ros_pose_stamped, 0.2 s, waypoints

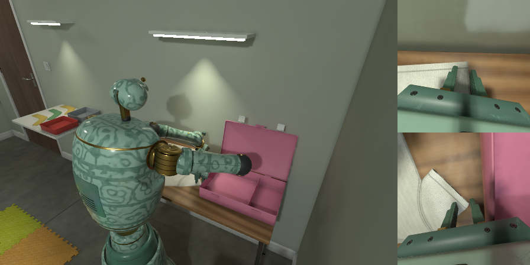R 412 -157 16, 12 11 -99, 20 -98 -8, 29. L 692 0 18, 55 4 -83, -5 -99 -9, 30. Base. Camera -411 -732 877, 72 51 -47, 58 -81 1
right_pose: {position: {x: 0.4122, y: -0.1573, z: 0.0160}, orientation: {x: -0.992, y: -0.099, z: -0.066, w: 0.048}}
right_gripper: {position: 0.0290}
left_pose: {position: {x: 0.6921, y: -0.0002, z: 0.0179}, orientation: {x: -0.956, y: 0.037, z: -0.289, w: 0.034}}
left_gripper: {position: 0.0296}
base: {forward: 0.0000, left: 0.0000, turn_left: 0.000}

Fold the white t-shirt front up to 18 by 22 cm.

right_pose: {position: {x: 0.4120, y: -0.1574, z: 0.0121}, orientation: {x: -0.992, y: -0.098, z: -0.066, w: 0.049}}
left_pose: {position: {x: 0.6913, y: 0.0006, z: 0.0108}, orientation: {x: -0.956, y: 0.037, z: -0.288, w: 0.034}}
left_gripper: {position: 0.0300}
base: {forward: -0.0001, left: 0.0000, turn_left: 0.000}
